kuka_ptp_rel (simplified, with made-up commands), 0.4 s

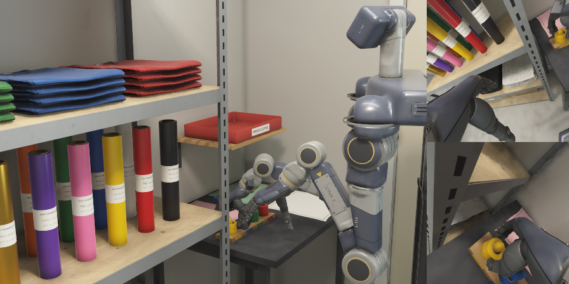R joints 11 14 -17 97 0 -73 7, 517 -176 813, 0 0 -100, 100 0 0, 43, tips 15 17 124, 24 74 125, 6 75 125, -10 43 56, -22 42 51. L joints -23 3 1 143 -14 -110 12, 334 141 945, 0 0 -100, -100 0 0, 96, tips 15 12 123, 21 -106 124, 4 -106 125, -13 -107 122, -28 -104 102. Torso joints 574. Base. Camera 116 1487 1490, 26 -94 -22, -97 -26 -2

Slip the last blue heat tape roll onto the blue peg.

R: PTP_REL {A1 0.00, A2 -0.03, A3 -0.01, A4 0.05, A5 -0.02, A6 -0.01, A7 0.01}
R: GRIP(69.2)
R: SET_thumb({thumb_x -0.1, thumb_y -12.5, thumb_z 0.1})
R: SET_index({index_x 0.2, index_y 14.4, index_z 0.0})
R: SET_middle({middle_x 0.0, middle_y 13.5, middle_z 0.1})
R: SET_ring({ring_x 0.1, ring_y -1.2, ring_z 4.1})
R: SET_little({little_x -0.7, little_y -0.2, little_z 2.3})
